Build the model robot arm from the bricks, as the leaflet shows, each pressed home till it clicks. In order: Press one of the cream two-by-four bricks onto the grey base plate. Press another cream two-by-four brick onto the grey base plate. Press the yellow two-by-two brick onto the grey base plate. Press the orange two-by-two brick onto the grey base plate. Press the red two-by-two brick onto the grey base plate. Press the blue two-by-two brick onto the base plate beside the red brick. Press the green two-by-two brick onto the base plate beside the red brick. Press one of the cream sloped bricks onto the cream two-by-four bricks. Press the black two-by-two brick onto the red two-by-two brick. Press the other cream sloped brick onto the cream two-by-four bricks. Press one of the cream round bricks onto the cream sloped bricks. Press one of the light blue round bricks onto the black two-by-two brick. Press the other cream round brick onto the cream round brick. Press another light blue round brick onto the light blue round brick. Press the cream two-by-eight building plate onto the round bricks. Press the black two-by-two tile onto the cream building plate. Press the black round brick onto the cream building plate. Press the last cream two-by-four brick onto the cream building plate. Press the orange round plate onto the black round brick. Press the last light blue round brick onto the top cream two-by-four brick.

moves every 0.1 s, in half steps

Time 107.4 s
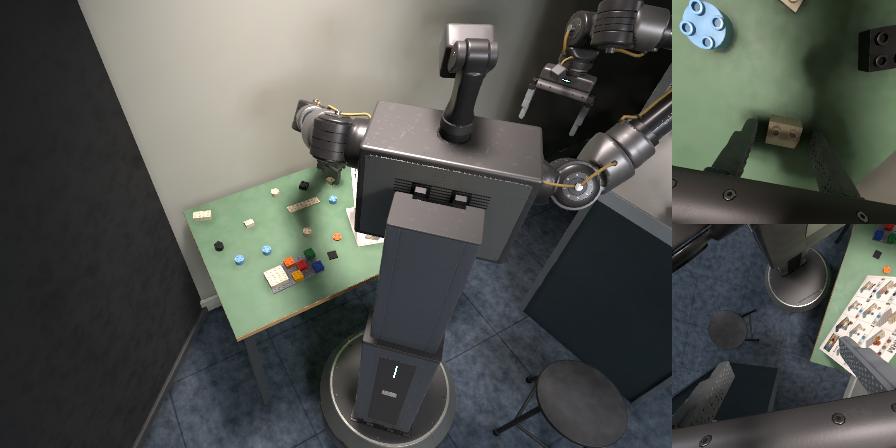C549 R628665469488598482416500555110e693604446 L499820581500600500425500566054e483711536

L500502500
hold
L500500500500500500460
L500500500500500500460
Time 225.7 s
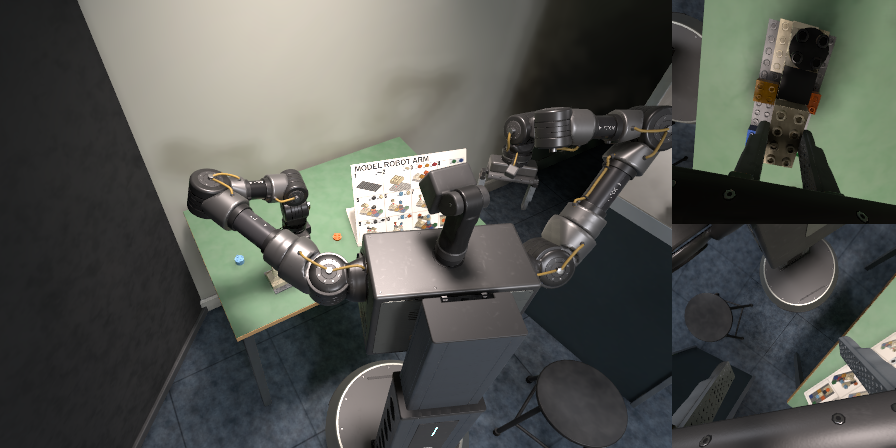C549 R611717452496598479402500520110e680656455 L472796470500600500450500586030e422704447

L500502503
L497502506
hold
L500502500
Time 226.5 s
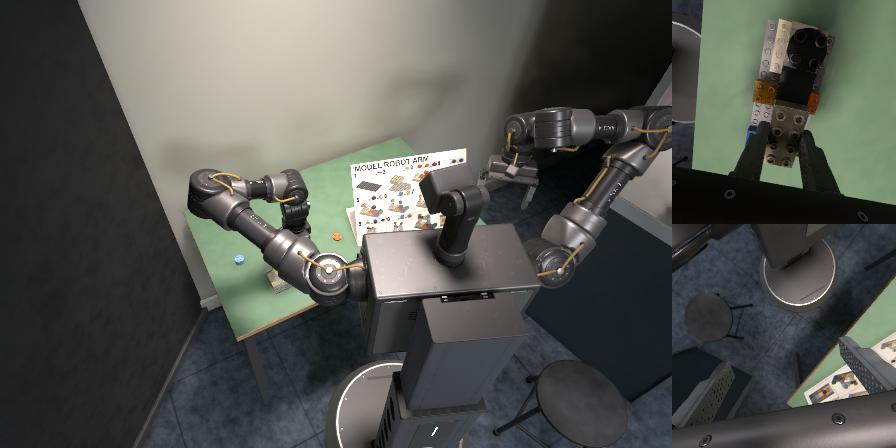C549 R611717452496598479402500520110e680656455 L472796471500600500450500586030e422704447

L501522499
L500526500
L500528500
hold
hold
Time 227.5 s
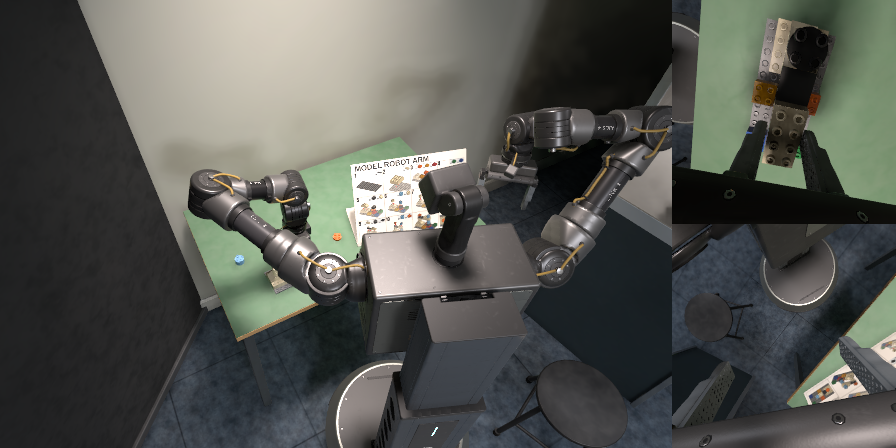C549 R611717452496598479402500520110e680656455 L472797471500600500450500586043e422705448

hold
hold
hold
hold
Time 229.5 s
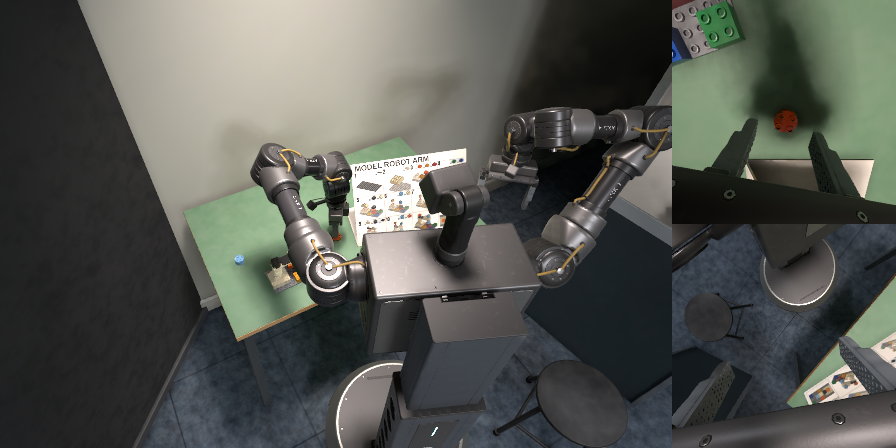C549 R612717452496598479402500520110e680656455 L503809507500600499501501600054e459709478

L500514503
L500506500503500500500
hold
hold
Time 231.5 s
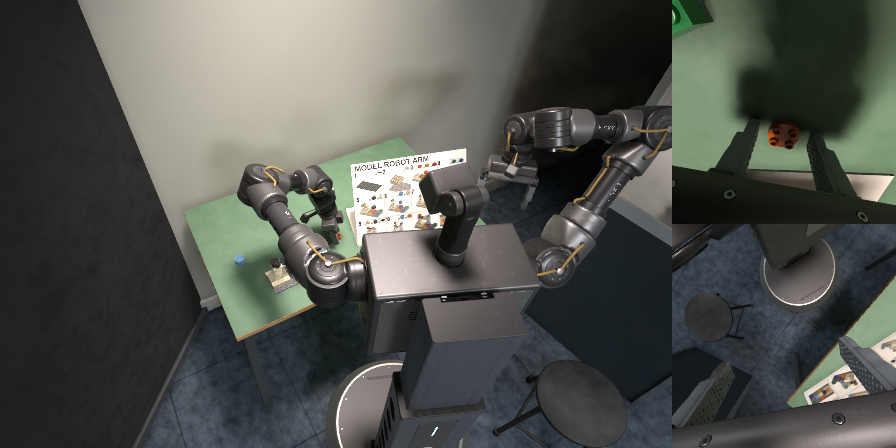C549 R611717452496598479402500520110e680656455 L505821507524597499502500600050e448722473

L500498500500500500460
L500500500500500500460
L500500500500500500461
hold
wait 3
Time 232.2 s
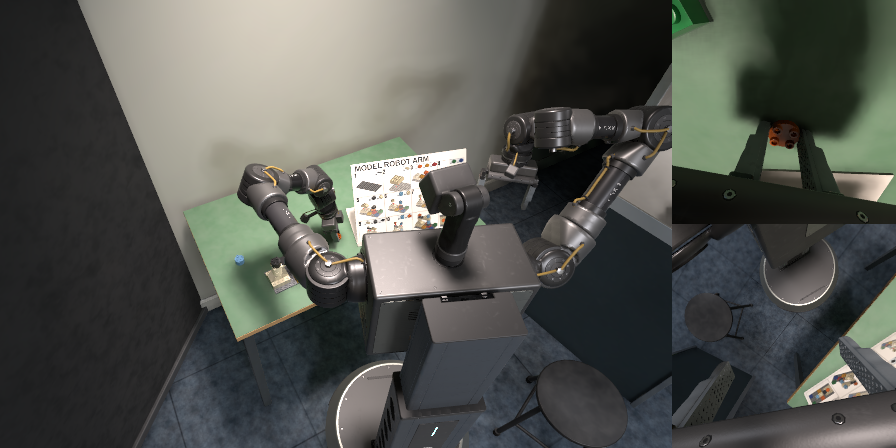C549 R611717452496598479402500520110e680656455 L505821507524597499502500600030e448722473

L499496499
L496490499
L489490501
L482494502
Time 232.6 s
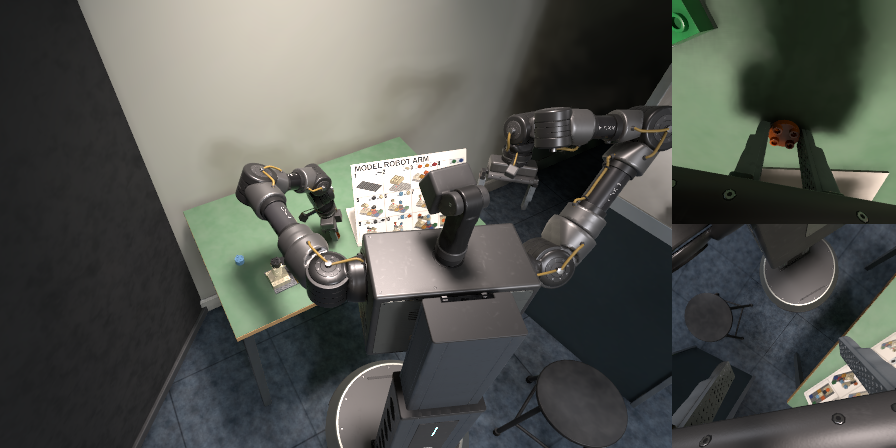C549 R611717452496598479402500520110e680656455 L503819508524597499502500600030e447721472

L482502502
L487506502
L494508500
L497508500500500500515
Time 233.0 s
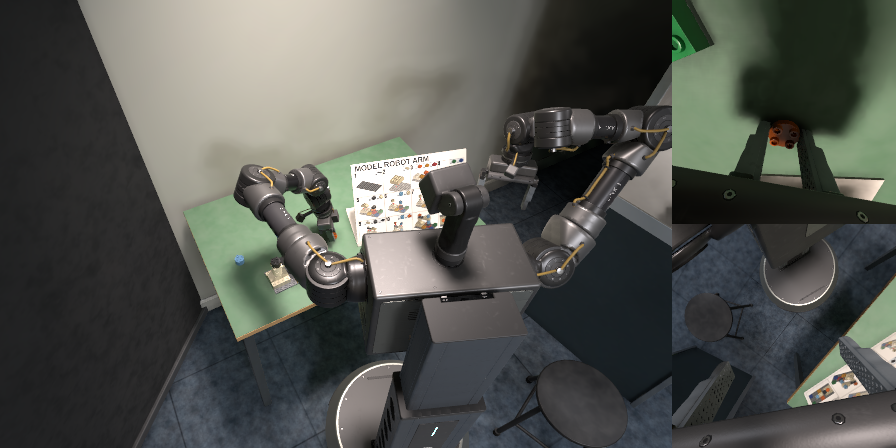C549 R611717452496598479402500520110e680656455 L501820508524597499502500600030e446721471

hold
hold
hold
L500500500500500503500
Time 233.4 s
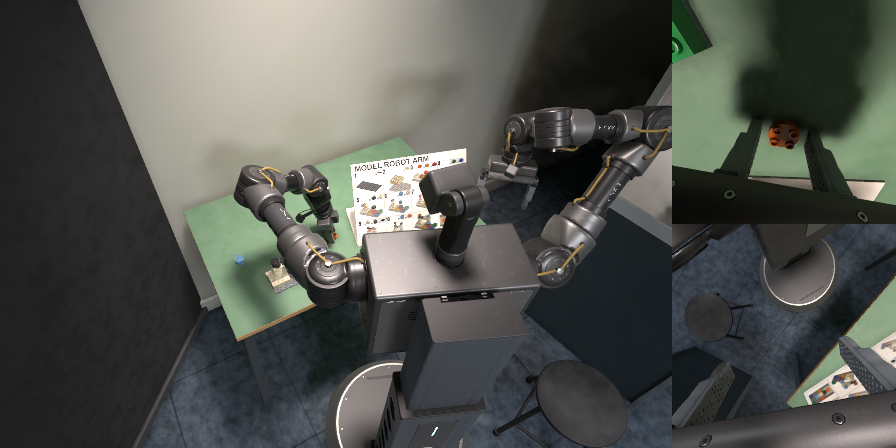C549 R611717452496598479402500520110e680656455 L501821508524597499502500600045e446722471

L501502499501500514500
L501502499501500525500
L503502500500500533500
L503502500502500531500
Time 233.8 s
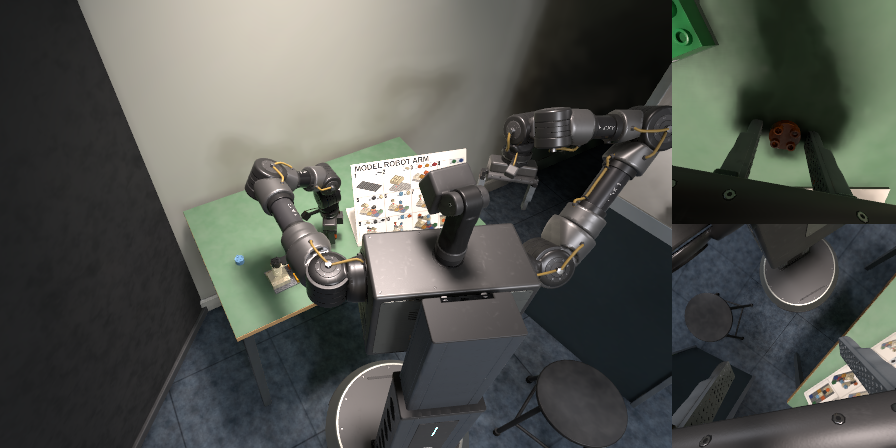C549 R611717452496598479402500520110e680656455 L501821508506600500502500600045e453720476

L501500499501500520500
hold
hold
L499500501500500500460
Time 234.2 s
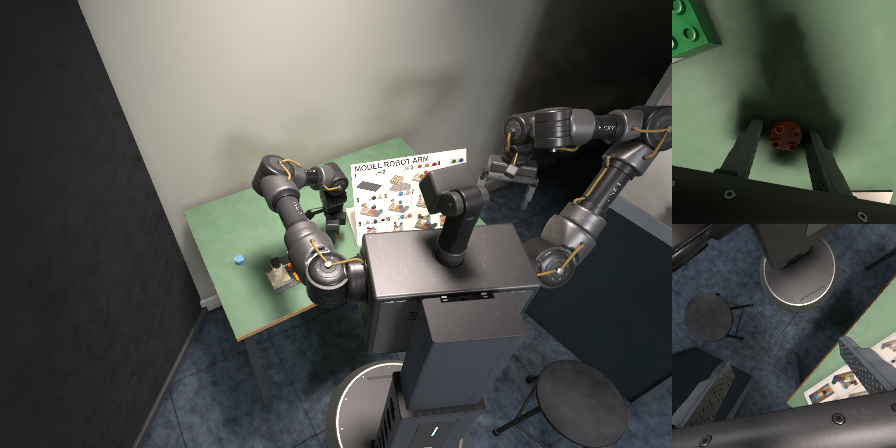C549 R611717452496598479402500520110e680656455 L501821508500600500502500600045e458719478

L500500500500500500460
L501500499500500500460
L500500500500500500469
hold
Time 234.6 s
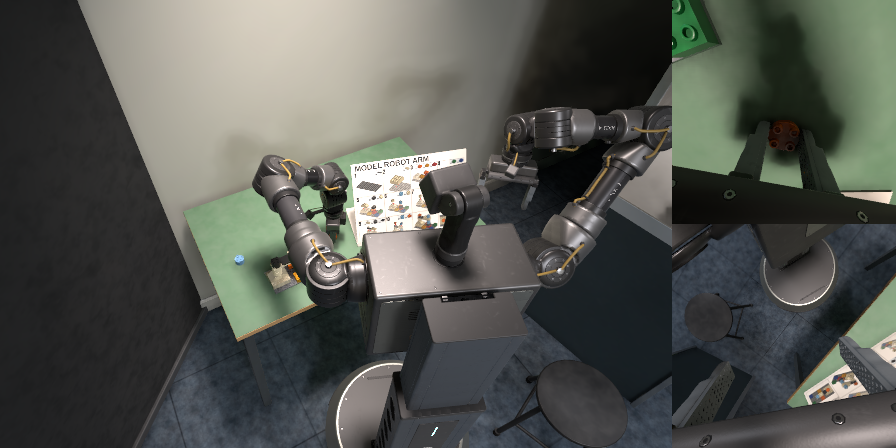C549 R611717452496598479402500520110e680656455 L501821508500600500502500600030e458719478

L500500500
hold
hold
L500488500e501484501
L500474497
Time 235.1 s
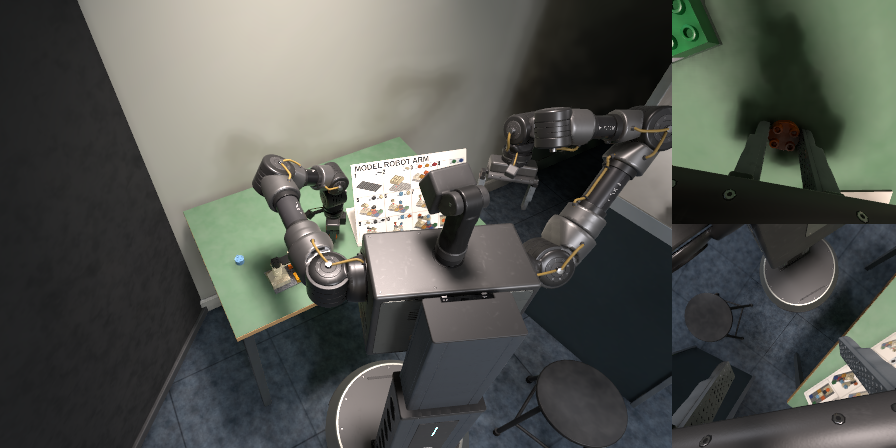C549 R611717452496598479402500520110e680656455 L501821508500600500502500600030e459718478

L497452495500498500500
L488434489500494500500
L473424476500486500500
L458422460499482501500
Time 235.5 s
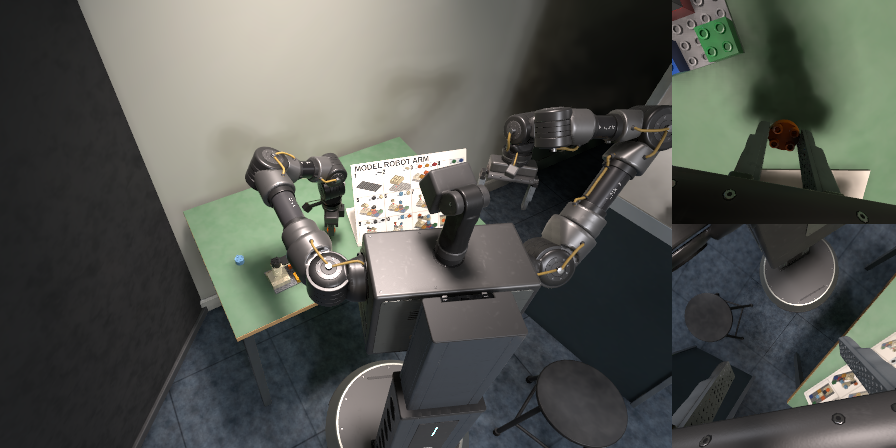C549 R612717452496598479402500520110e680656455 L498808505500600501497499600030e453709475

L449424449497480500500
L446430444499478499500e436450448
L443440438500478500500
L435450434499478501500
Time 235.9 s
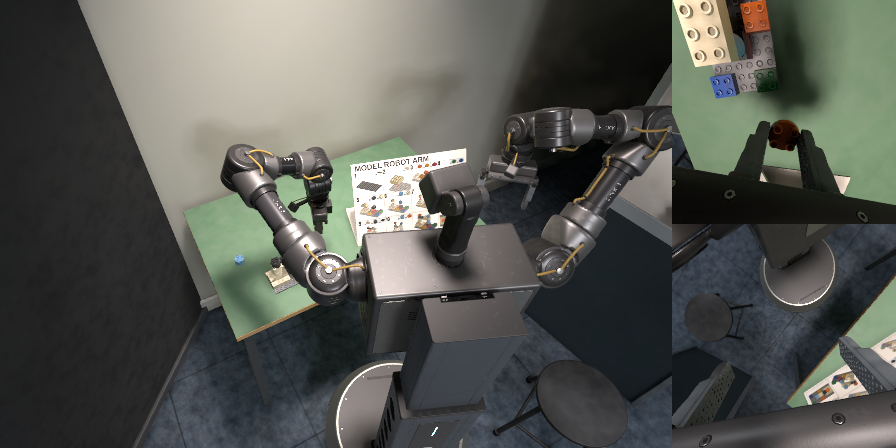C549 R611717452496598479402500520110e680656455 L487793493500600501482499598030e439699464

L430464432497478500500
L428474430497478500500
L425484428497478500500
L427494429500480500500
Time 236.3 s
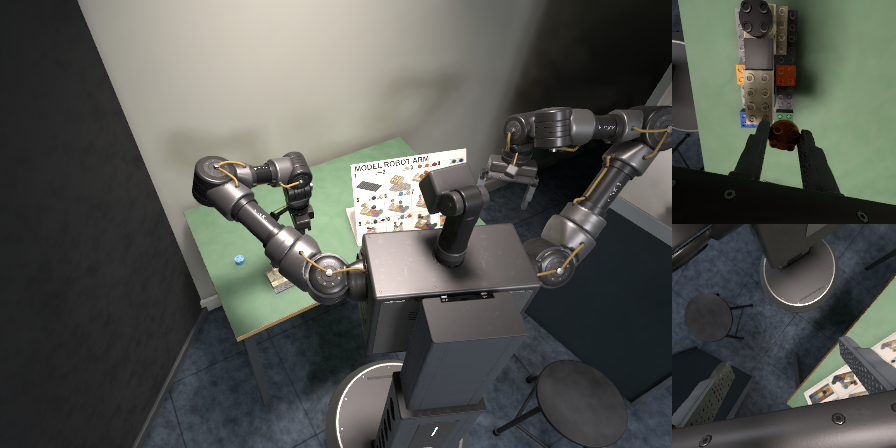C549 R611717452496598479402500520110e680656455 L472787479500600500466500594030e424697448

L427498429500480500500e438510410
L429500429499480501500e444514410
L443508441499482501500e457518425
L458518454500486500500
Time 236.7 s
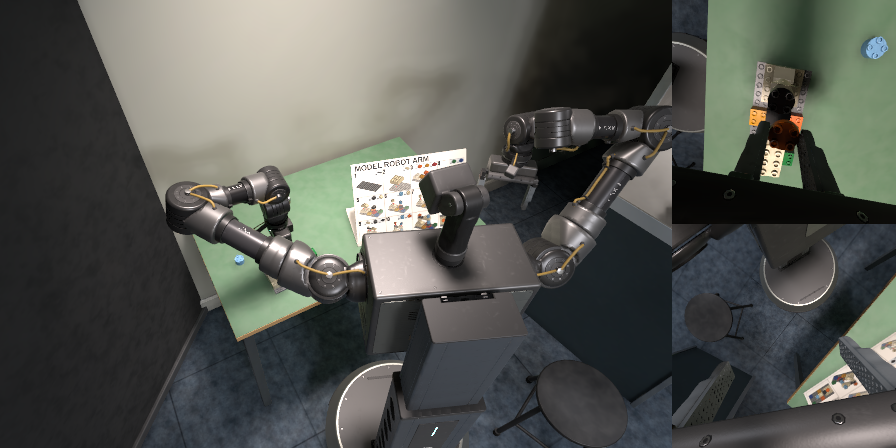C549 R611717452496598479402500520110e680656455 L458787464500600500453500588030e412700429

L477522477500492500500
L491522492
L499512499
L500504500
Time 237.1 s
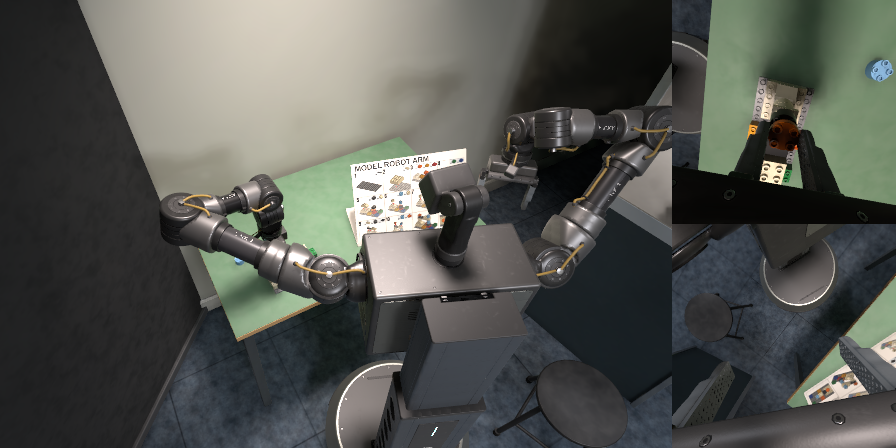C549 R611717452496598479402500520110e680656455 L455791461500600500450500586030e410703425

hold
hold
L500506500
L500510500
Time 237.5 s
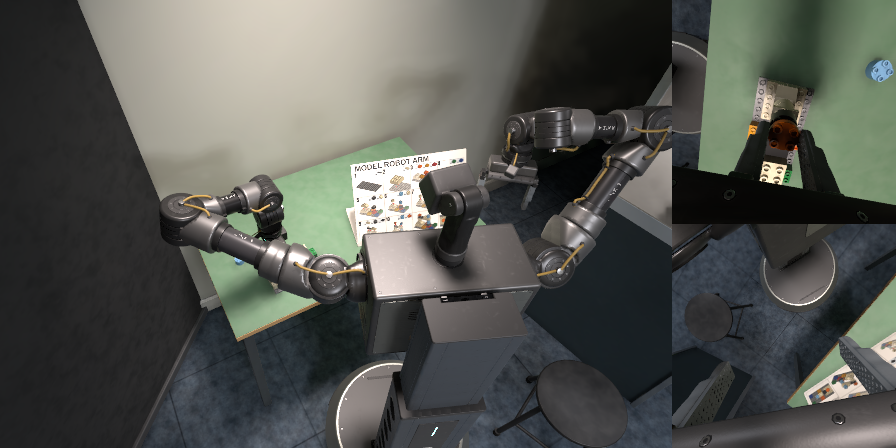C549 R611717452496598479402500520110e680656455 L455792461500600500450500586030e410704425

L501510499
L501506499500498500500
hold
L503500497
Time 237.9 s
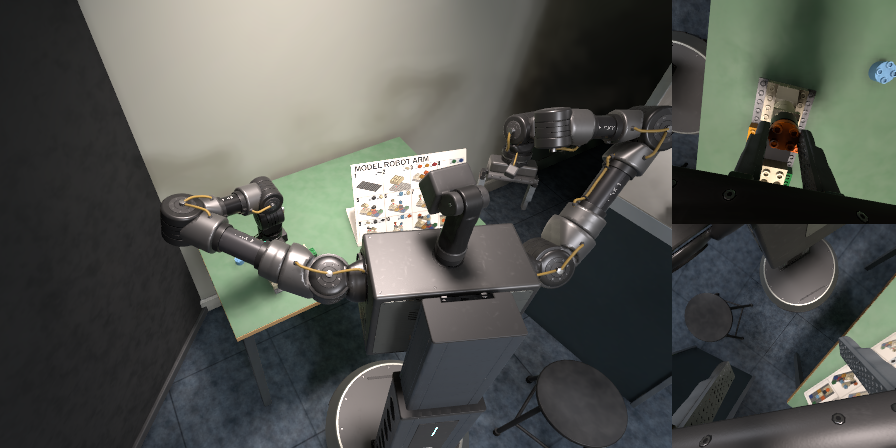C549 R611717452496598479402500520110e680656455 L455793460500600500449500586030e410704425

L500500497
hold
L500502503
L502502507
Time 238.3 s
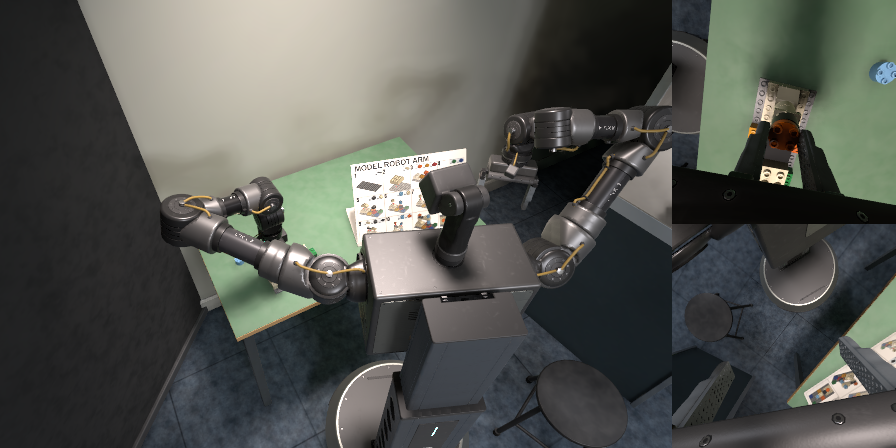C549 R611717452496598479402500520110e680656455 L455793460500600500449500586030e410704425

L500502506
L496502502
L497502497
L501504496
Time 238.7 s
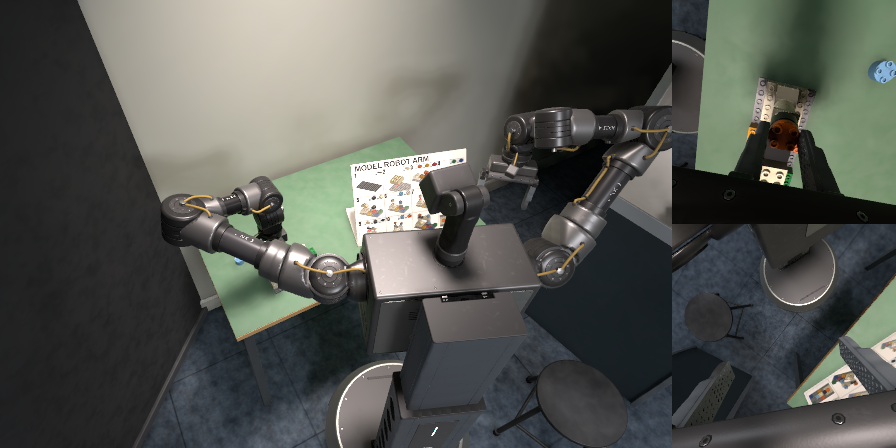C549 R612717452496598479402500520110e680656455 L455793461500600500449500586030e410705425

L503508497
L503514497
L501516499
L501516499
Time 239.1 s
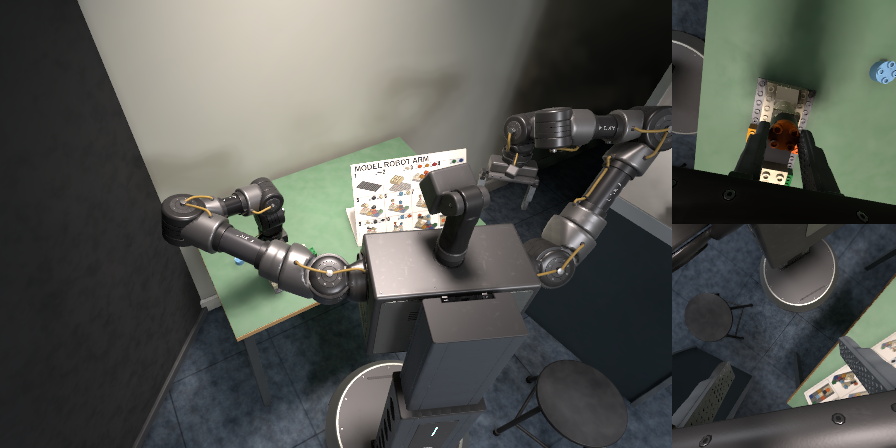C549 R612717452496598479402500520110e680656455 L455794461500600501449499586030e410705426

hold
hold
hold
L501508499
L501502499499500499517
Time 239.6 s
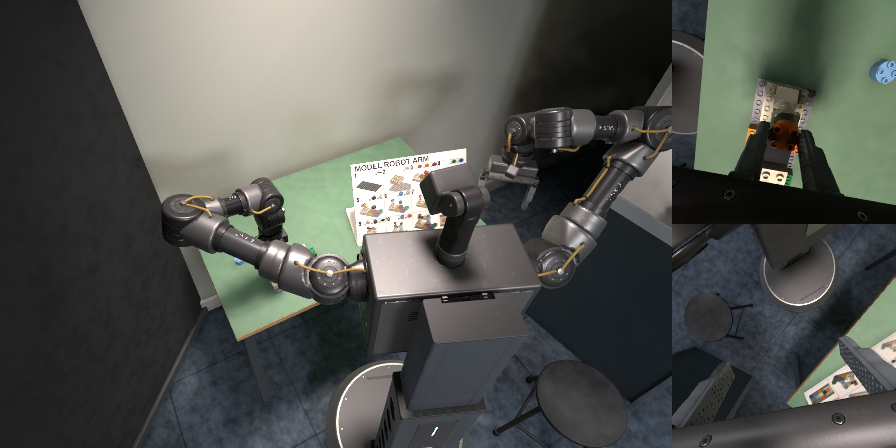C549 R612717452496598479402500520110e680656455 L455794461499600501449499586030e410705426

hold
hold
hold
hold
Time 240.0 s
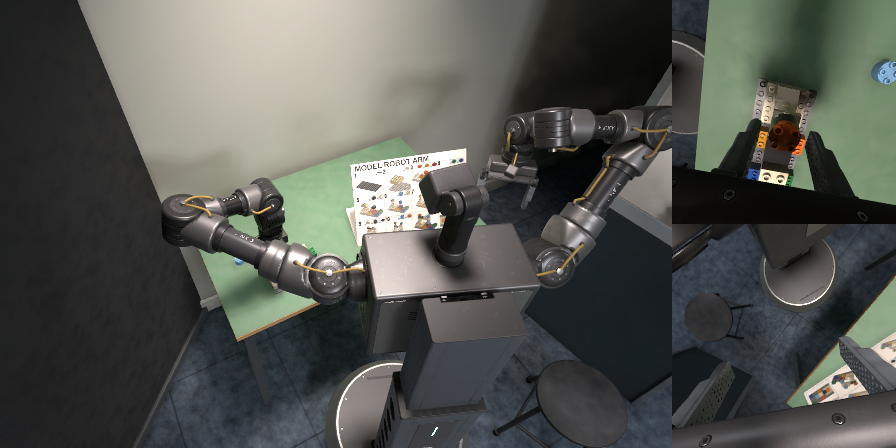C549 R611717452496598479402500520110e680656455 L455795460500600500449500586047e410705426

L500498500
hold
hold
hold
L499488501
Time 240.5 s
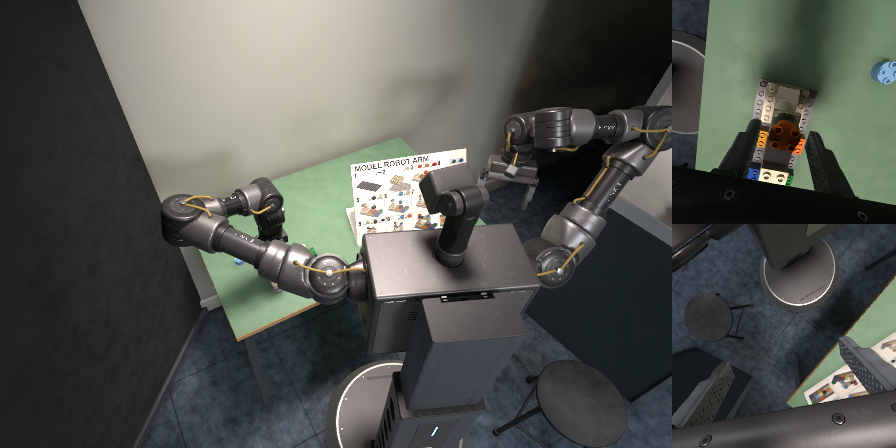C549 R611717452496598479402500520110e680656455 L455794460500600500449500586047e410705426

L495474503500502500507
L481460510500508500500
L461456519500516500500
L437476532500528500500e494494476
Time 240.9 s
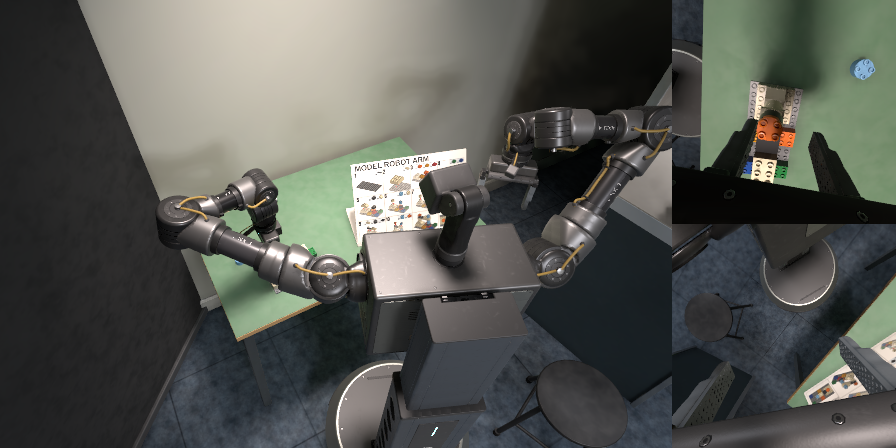C549 R612717452496598479402500520110e680656455 L449786464500600500457500590054e409703422

L417504542500538500500e495504482
L411530546500544500500e495514490
L415550545501546501500e500520506
L426566541500544503500
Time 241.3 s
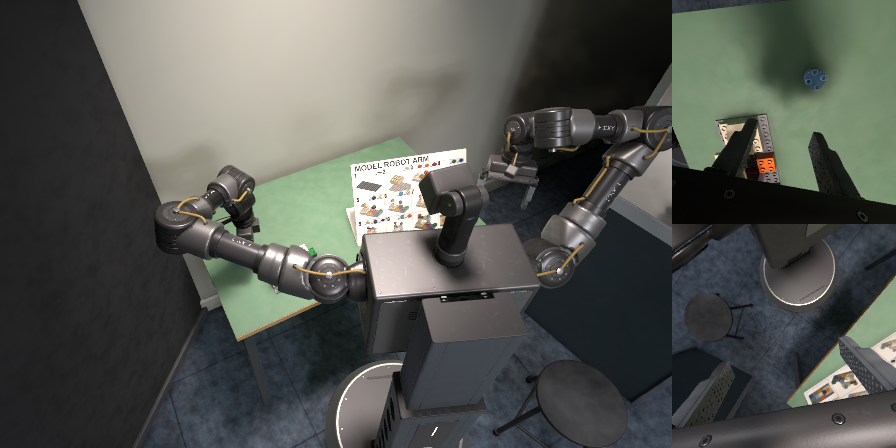C549 R611717452496598479402500520110e680656455 L431793473501600500487500599054e408705420

L434574535500542503500
L446572527501538501500
L459562519501532501500
L475546510501520501500
